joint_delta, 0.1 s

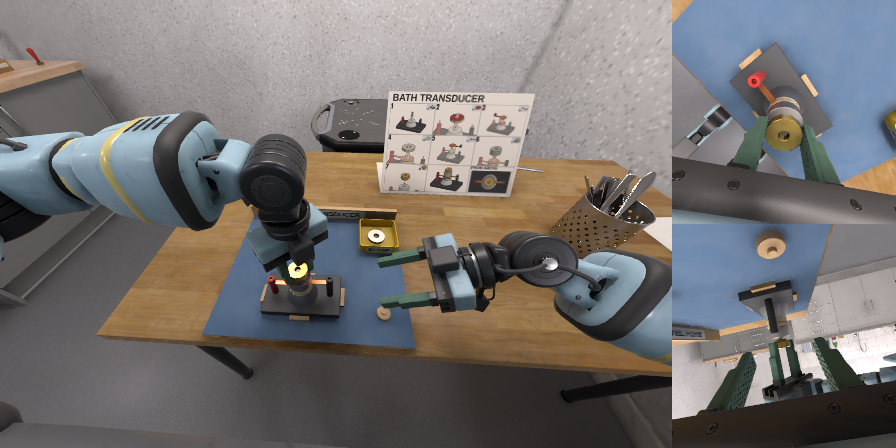R joints 83 56 -60 124 -70 43 -44, 421 -71 126, 0 91 -42, -100 0 0, 66. L joints 129 30 -93 114 95 -88 125, 440 88 116, 0 0 -100, 65 -76 0, 37. Torso joints 323. Base. Camera 221 5 474, 69 4 -72, 6 -100 0

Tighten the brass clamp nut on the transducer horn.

R501500500501500500501500 L491500511501494491237494 B500500500
